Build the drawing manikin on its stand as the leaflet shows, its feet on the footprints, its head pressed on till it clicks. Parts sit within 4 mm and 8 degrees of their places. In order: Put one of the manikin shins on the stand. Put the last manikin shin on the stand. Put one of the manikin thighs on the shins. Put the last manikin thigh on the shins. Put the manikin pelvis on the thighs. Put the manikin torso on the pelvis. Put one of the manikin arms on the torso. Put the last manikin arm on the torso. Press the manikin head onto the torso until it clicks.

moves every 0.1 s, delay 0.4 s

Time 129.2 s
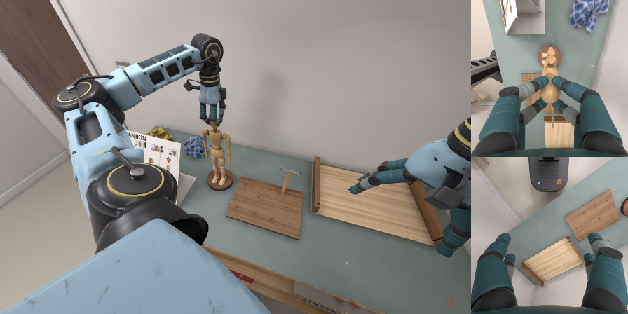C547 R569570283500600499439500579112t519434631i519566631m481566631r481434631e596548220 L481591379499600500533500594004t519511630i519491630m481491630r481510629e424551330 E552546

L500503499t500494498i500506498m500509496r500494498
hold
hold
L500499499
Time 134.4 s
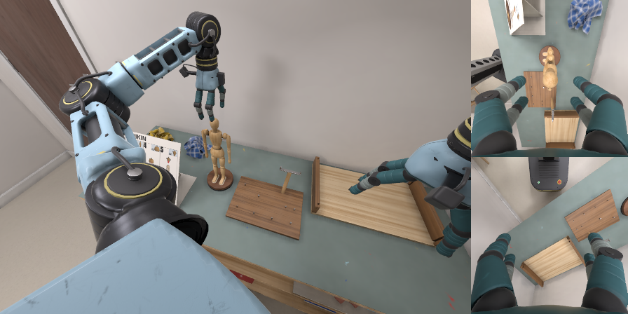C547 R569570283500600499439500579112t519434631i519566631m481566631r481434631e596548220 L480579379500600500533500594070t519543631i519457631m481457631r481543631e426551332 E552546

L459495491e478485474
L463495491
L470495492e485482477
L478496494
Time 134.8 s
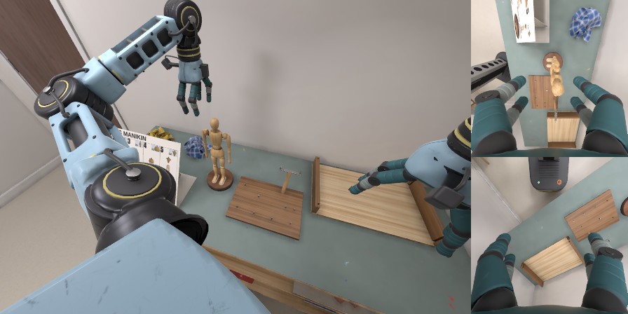C547 R569570283500600499439500579112t519434631i519566631m481566631r481434631e596548220 L468574377500600500533500594070t519543631i519457631m481457631r481543631e420548327 E552546

L486498496
hold
hold
hold
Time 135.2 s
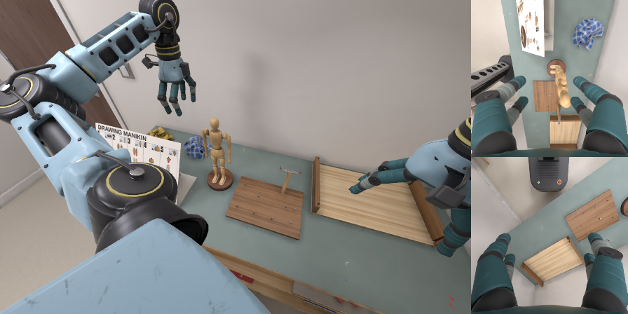C546 R568565287500600499438500578112t519434631i519566631m481566631r481434631e596543224 L454567378500600500532500595070t519543631i519457631m481457631r481543631e412538320 E552546

hold
hold
hold
hold
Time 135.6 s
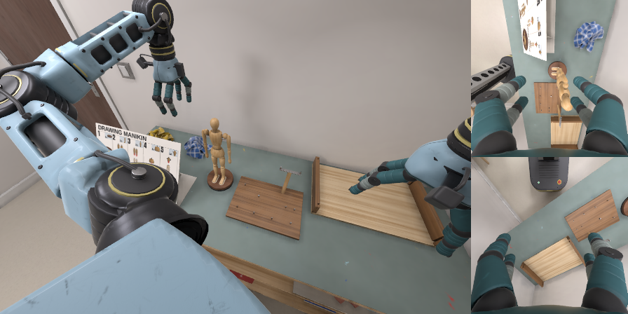C546 R569565287500600499438500578112t519434631i519566631m481566631r481434631e596543224 L451567378499600500532500595070t519543631i519457631m481457631r481543631e410536318 E552546

hold
hold
hold
hold
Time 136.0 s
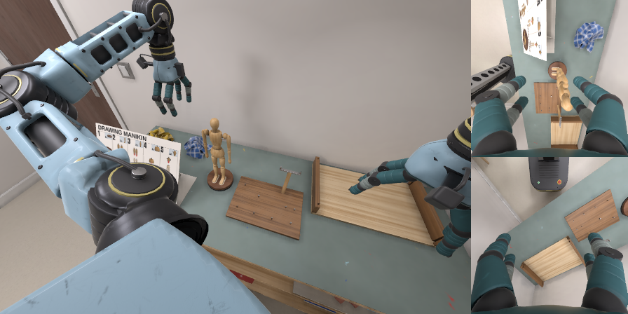C546 R568565287500600499438500578112t519434631i519566631m481566631r481434631e596543224 L451567378499600500532500595070t519543631i519457631m481457631r481543631e410536318 E552546

hold
hold
hold
hold
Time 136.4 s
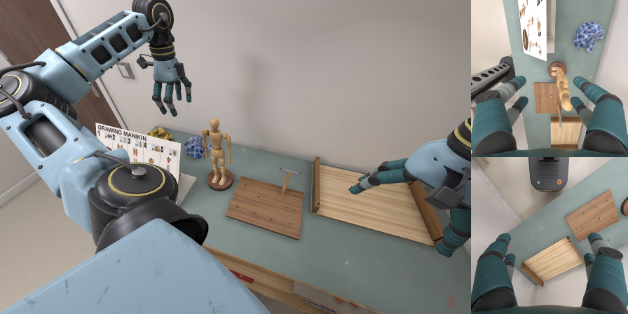C546 R568565287500600499438500578112t519434631i519566631m481566631r481434631e596543224 L451567378499600500532500595070t519543631i519457631m481457631r481543631e410536318 E552546

done
